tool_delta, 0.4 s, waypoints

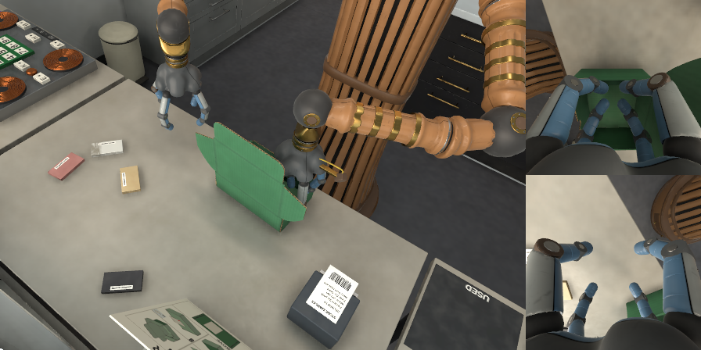R -174 775 849, 0 100 0, 89 0 -46, 105, tips 0 -62 179, 62 0 179, 0 62 179, -62 0 179. L 156 780 578, 1 100 -3, 12 -3 -99, 33, tips 0 29 174, 26 0 174, 0 -24 175, -25 0 175. Base. Camera 871, 7 78 63, 100 -10 0

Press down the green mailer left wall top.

R500500500501500500501t500500500i501500500m500500499r499500500 L501494500503500501518t500508506i509500504m500490504r491500504 B500500499
